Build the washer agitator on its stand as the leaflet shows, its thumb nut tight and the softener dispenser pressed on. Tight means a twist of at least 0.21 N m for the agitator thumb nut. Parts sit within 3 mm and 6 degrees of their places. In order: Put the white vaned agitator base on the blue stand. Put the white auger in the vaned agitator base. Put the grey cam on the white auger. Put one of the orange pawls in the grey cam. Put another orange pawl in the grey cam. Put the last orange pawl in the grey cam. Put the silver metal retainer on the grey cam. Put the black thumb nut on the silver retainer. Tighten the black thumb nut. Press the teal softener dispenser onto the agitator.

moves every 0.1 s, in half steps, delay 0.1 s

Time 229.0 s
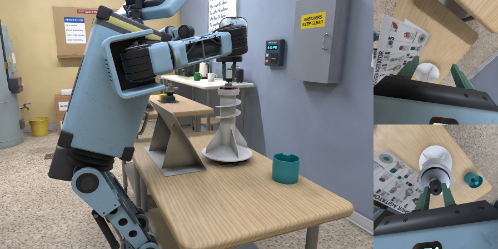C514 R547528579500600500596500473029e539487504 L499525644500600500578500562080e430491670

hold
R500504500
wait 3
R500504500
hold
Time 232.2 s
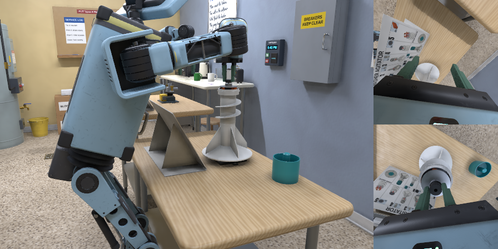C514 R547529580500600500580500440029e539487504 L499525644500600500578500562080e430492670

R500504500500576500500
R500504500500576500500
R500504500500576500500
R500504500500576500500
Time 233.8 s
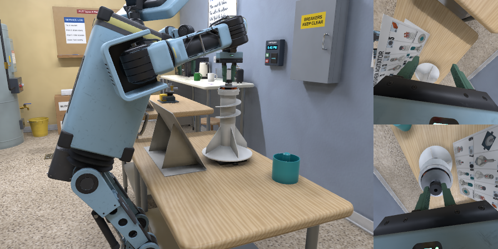C514 R547529580500600500402500479029e537481504 L499525644500600500578500562080e430492670

R500502500500560500500
R500502500500542500500
R500502500500524500500
hold
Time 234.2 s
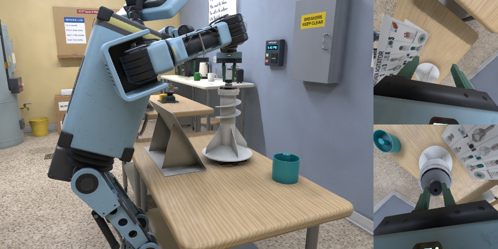C514 R547529580500600500403500523029e537480503 L499525644500600500578500562080e430492670

hold
R500502500500520500500
R500502500500544500500
R500502500500568500500
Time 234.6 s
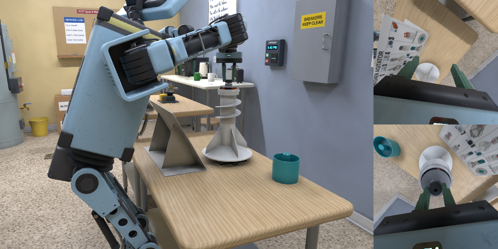C514 R547529580500600500405500533029e537479503 L499525644500600500578500562080e430492670

R500502500500588500500
R500502500500596500500e494482499
R500502500500600500500
R500502500500600500500
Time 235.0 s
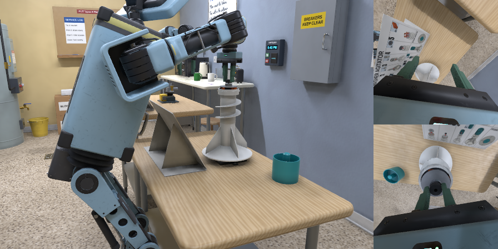C514 R547529580500600500449500586029e536476503 L499524644500600500578500562080e430492670

R500502500500598500500
R500502500500600500500
R500502500500598500500
R500502500500598500500
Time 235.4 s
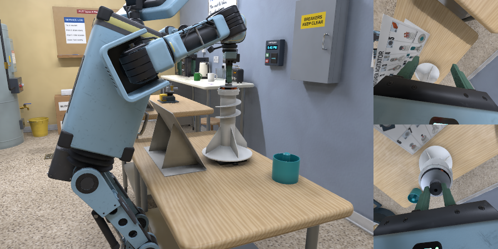C514 R547529580500600500521500598029e534473504 L499525644500600500578500562080e430492670

R500502500500598500500
R500502500500600500500e487478505
R500502500500596500500
R500502500500578500500
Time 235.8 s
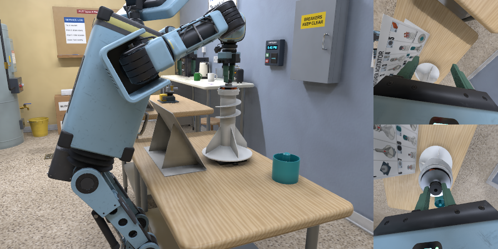C514 R547529580500600500576500566029e533470504 L499525644500600500578500562080e430492670

R500502500500556500500
R500502500500530500500
hold
hold
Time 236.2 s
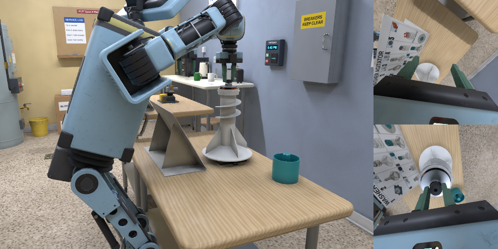C514 R547529580500600500596500528029e531468504 L499525644500600500578500562080e430492670

R500502500500500500514
R500502500500498500507
R500500500500498500500
R500500500500500500495
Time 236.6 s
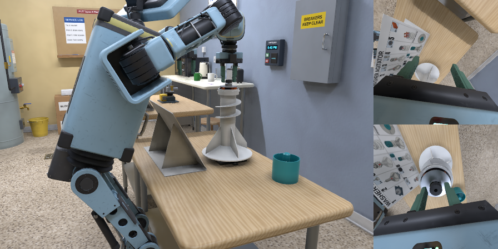C514 R547530580500600500596500527043e531468505 L499525644500600500578500562080e430492670

R502500500500496500500
R502500500500478500500
R500500500500454500500
R500500500500426500500
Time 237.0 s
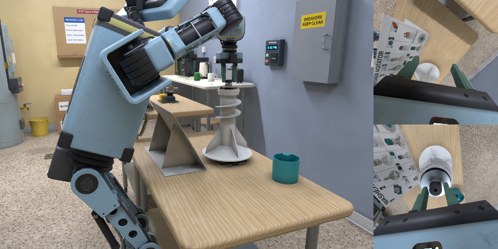C514 R547529580500600500594500534038e531468504 L499525644500600500578500562080e430492670

R500498500500404500500
R500500500500396500503
R500502500500396500500
R500500500500394500495
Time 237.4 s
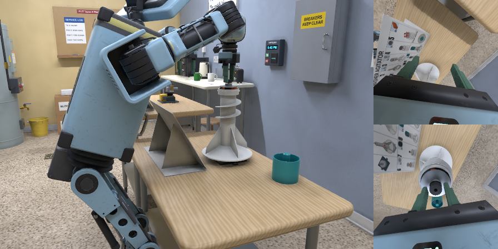C514 R547529580500600500555500584041e534472504 L499525644500600500578500562080e430492670

R500500500500394500500
R500500500500392500500
R500500500500394500500e506510499
R500500500500394500500
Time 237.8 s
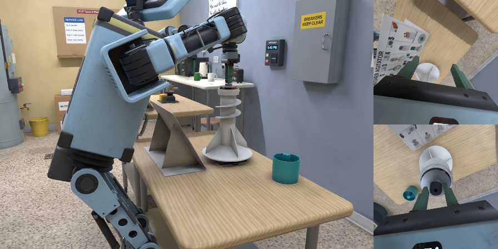C514 R547529580500600500478500598036e536476503 L499525644500600500578500562080e430492670

R500500500500394500500
R502504500500394500500
R500500500500394500500
R500500500500394500500
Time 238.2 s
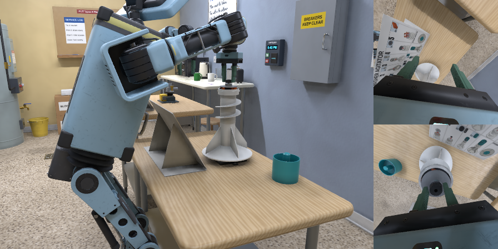C514 R547530580500600500415500553036e537479503 L499525644500600500578500562080e430492670

R500500500500394500500
R500500500500394500500
R500500500500394500500
R498500500500394500500
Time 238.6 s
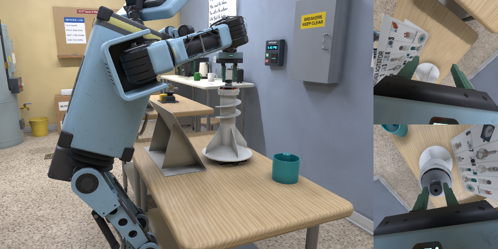C514 R547529580500600500403500476036e538482503 L499525644500600500578500562080e430492670

R500500500500394500500e502506500
R500500500500394500500
R500500500500394500500
R500500500500392500500
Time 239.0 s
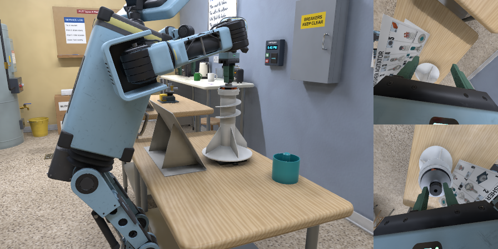C514 R547530580500600500449500414036e538484503 L499525644500600500578500562080e430492670

R500502500500394500500
R500500500500394500500
R500500500500394500500
R500500500500394500500
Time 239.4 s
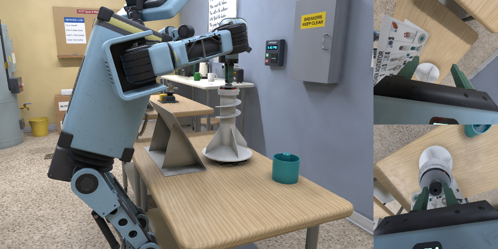C514 R547529580500600500527500404036e539486504 L499525644500600500578500562080e430492670

R500502500500396500500e500500502
R500500502500416498500
R500500502500440498500
R498500500500468500500
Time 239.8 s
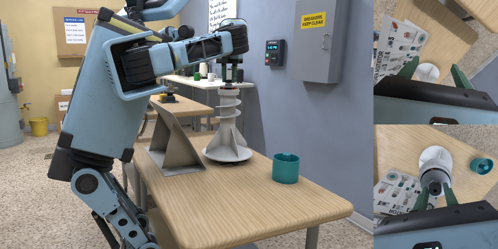C514 R547530580500600500584500446036e539487504 L499525644500600500578500562080e430492671

hold
hold
R500500500500500500495
hold
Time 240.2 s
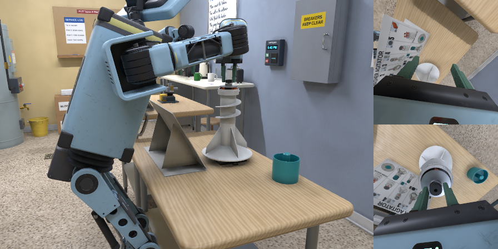C514 R547530580500600500591500459036e539487504 L499525644500600500578500562080e430492670

hold
R500500500500500500495
hold
hold
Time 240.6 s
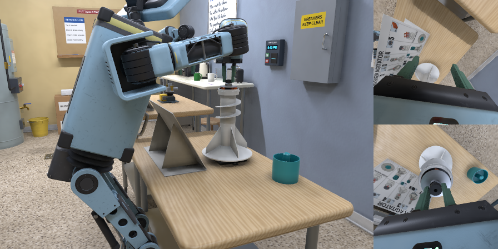C514 R547530580500600500591500459029e539487504 L499525644500600500578500562080e430492671

R500500500500500500495
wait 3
R500502500500504500500
R500502500500522500500
R500502500500546500500
R500502500500574500500
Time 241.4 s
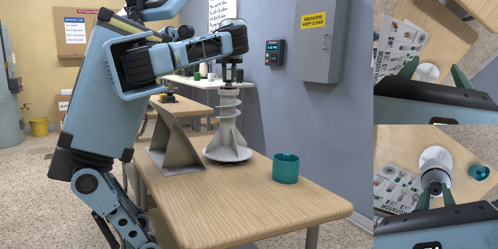C514 R547530580500600500586500449029e539487504 L499525644500600500578500562080e430492670

R500502500500596500500
R500502500500604500500
R500502500500606500500
R500502500500606500500
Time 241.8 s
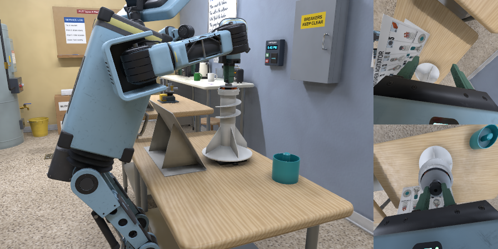C514 R547530580500600500533500405029e539486504 L499525644500600500578500562080e430492670

R500502500500606500500
R500500500500606500500
R500500500500606500500
R500500500500608500500e495486497
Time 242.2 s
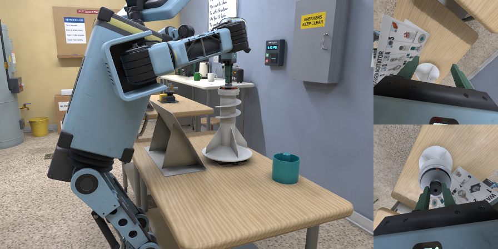C514 R547530580500600500455500411029e539485504 L499525644500600500578500562080e430492671

R500500500502608500500
R500500500502606500500
R500500500500606500500
R500500500500606500500
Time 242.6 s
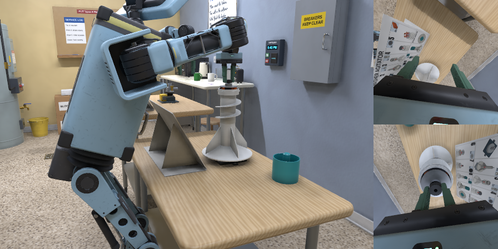C514 R547530580500600500405500470029e538482504 L499525644500600500578500562080e430491670

R500502500500606500500
R500502500500606500500e495484497
R500500498500606500500
R500500500500606500500
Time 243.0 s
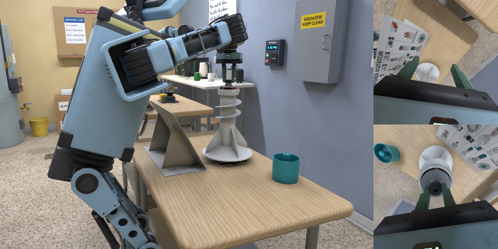C514 R547530580500600500412500548029e537479504 L499525644500600500578500562080e430492670

R500500500500606500500
R500500500500608500500
R500500500500606500500
R500500500500606500500
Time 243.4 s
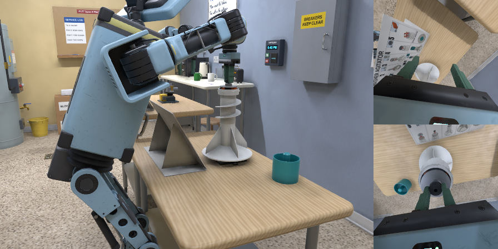C514 R547530580500600500473500596029e536477503 L499525644500600500578500562080e430492671

R500500500500606500500e490478500
R500500500500606500500
R500500500500608500500
R500500500500606500500
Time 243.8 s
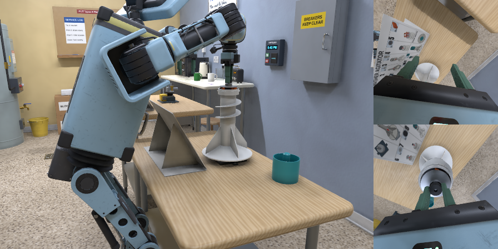C514 R547530580500600500550500587029e534473504 L499525644500600500578500562080e430492670

R500500500500602500500
R500498500500584500500
R500498500500560500500
R500498500500532500500
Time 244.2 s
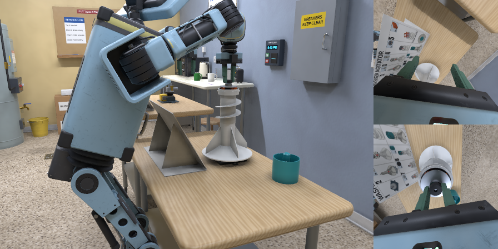C514 R547530580500600500593500536029e532469504 L499525644500600500578500562080e430492670

hold
R502498500500502500500
hold
R500498500500500500514
R500498500500500500507
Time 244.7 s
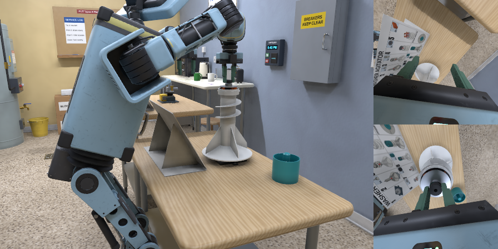C514 R547530580500600500596500527029e532469504 L499525644500600500578500562080e430492670

hold
hold
R500502500500496500500
R500500500500478500500
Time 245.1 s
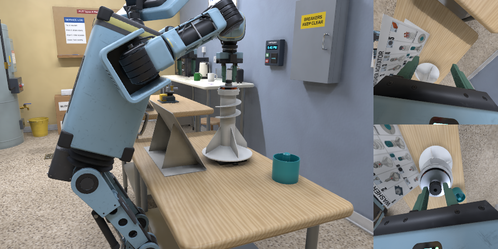C514 R547530580500600500596500527036e532469504 L499525644500600500578500562080e430492670

R500500500500454500500
R500500500500426498500
R498502500500404500500
R500500500500396500500
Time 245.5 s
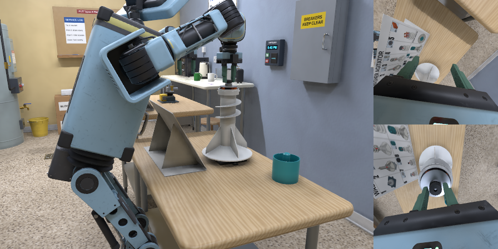C514 R547530580500600500582500557036e533470504 L499525644500600500578500562080e430492670

R500500500500396500500
R500500500500394500500
R500502500500394500500e506512499
R500500502500392500500
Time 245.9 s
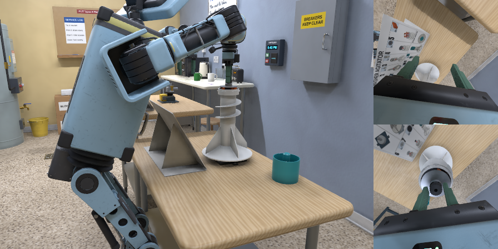C514 R547530580500600500518500598036e535475503 L499525644500600500578500562080e430492670

R500500500500394500500
R500502500500394500500
R502500500500394500500
R500500500500394500500
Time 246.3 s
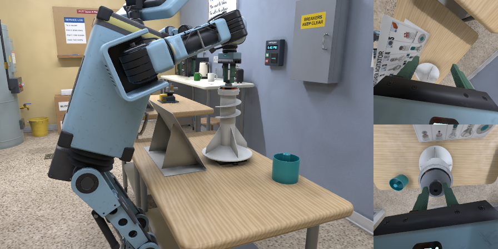C514 R547530580500600500442500581036e536478503 L499525644500600500578500562080e430492670

R500500500500394500500
R500500500500394500500
R500500500500392500500
R500500498500394500500
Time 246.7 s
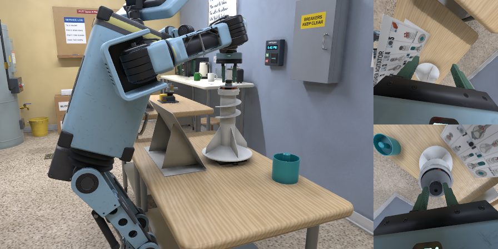C514 R547530580500600500401500515036e537481504 L499525644500600500578500562080e430492670

R500502498500394500500
R500500500500392500500e502504500
R500500500500392500500 Le498500500
R500500502500394500500
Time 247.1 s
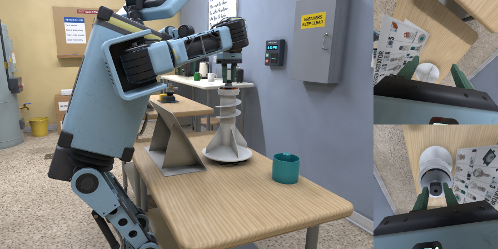C514 R547530580500600500420500440036e538483503 L499525644500600500578500562080e430492670

R500496502500394500500
R498504500500394500500
R500500500500394500500
R500500500500394500500
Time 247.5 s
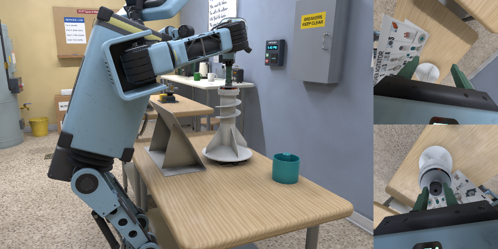C514 R547530580500600500487500401036e539485504 L499525644500600500578500562080e430492670

R500500500500392500500
R500500500500394500500
R500500500498398500500
R500500500500416500500
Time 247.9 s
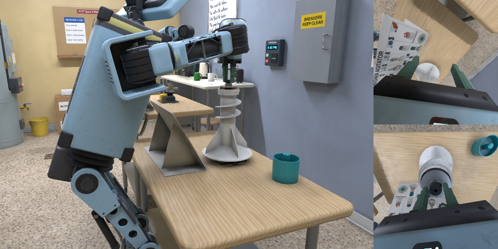C514 R547530580500600500562500422036e539487504 L499525644500600500578500562080e430492670

R500502500500438500500
R500502498500468500500
hold
hold
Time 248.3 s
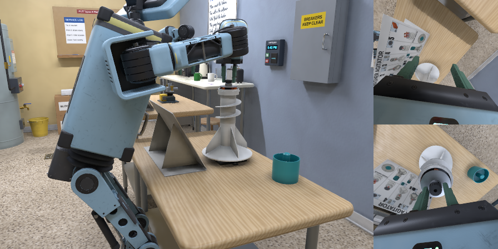C514 R547530580500600500591500459036e539488504 L499525644500600500578500562080e430492670

R500500500500500500495
hold
R500500500500500500495
hold
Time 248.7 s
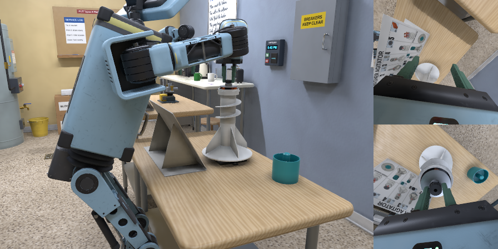C514 R547530580500600500591500459031e539488504 L499525644500600500578500562080e430492670

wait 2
R500500500500500500495
R500502500500504500500
R502502500500522500500
R502502500500546500500
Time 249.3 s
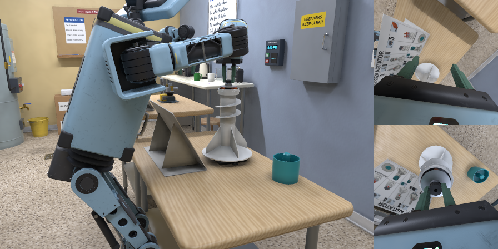C514 R547530580500600500590500456029e539488504 L499525644500600500578500562080e430492670

R500502500500574500500
R500502500500596500500
R502502500500604500500e498486498
R502502500500606500500
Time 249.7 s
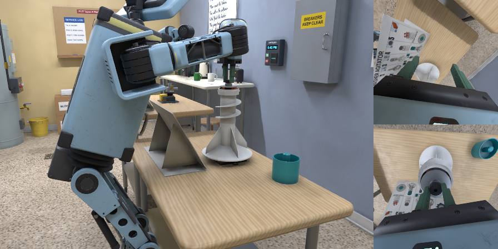C514 R547530580500600500550500413029e539488504 L499525644500600500578500562080e430492670

R502502500500606500500
R502502502500606500500
R502502502500606500500
R502502500500606500500
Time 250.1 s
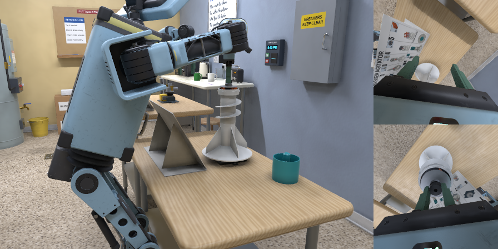C514 R547530580500600500474500403029e539485504 L499525644500600500578500562080e430491670

R500500500500608500500
R500500500500606500500
R500500500500606500500
R502500498500606500500e496484499
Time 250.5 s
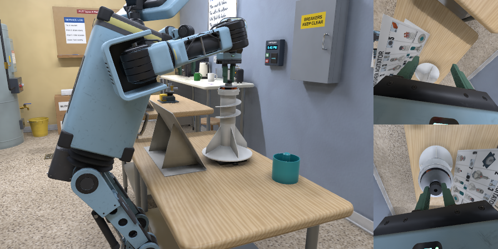C514 R547530580500600500413500451029e538483504 L499525644500600500578500562080e430491670

R500500498500608500500
R500500498500606500500
R500500500500604500500
R500500500500606500500
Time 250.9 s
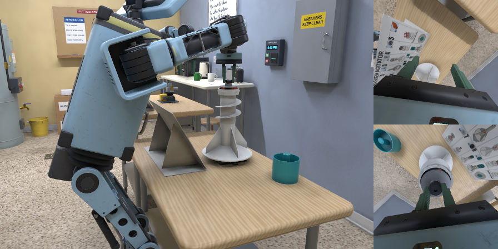C514 R547530580500600500404500529029e537480503 L499525644500600500578500562080e430491670

R500500500500608500500
R500500498500608500500e493480497
R500500498500608500500
R500500498500606500500
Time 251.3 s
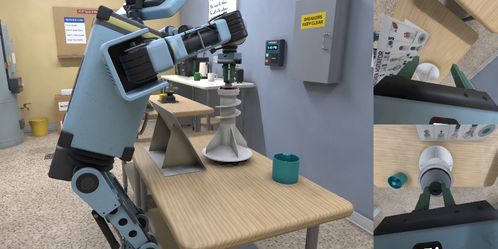C514 R547530580500600500454500589029e536478503 L499525644500600500578500562080e430491670

R500500500500606500500
R500500500500606500500
R500500500500606500500
R498498500500606500500
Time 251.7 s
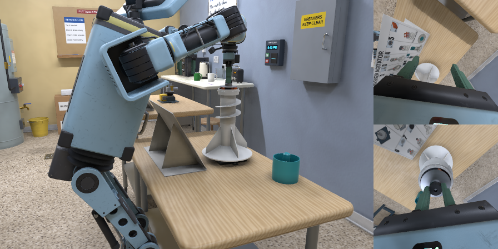C514 R547530580500600500531500595029e535474504 L499525644500600500578500562080e430491670

R500498500500608500500
R500498500500604500500e486476503
R500498500500584498500
R500498500500560498500
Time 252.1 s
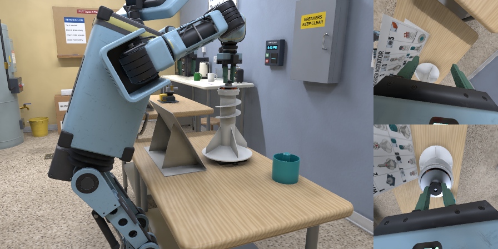C514 R547530580500600500589500546029e533471504 L499525644500600500578500562080e430491670

R500498500500532500500
R500498500502510500500
R500498500
hold
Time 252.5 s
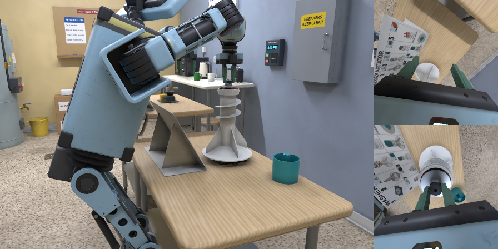C514 R547530580500600500596500527029e532469504 L499525644500600500578500562080e430491670

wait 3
R500496500
hold
hold
R500496500500500498514
R500496500500500498507
R500498500500500500500
hold
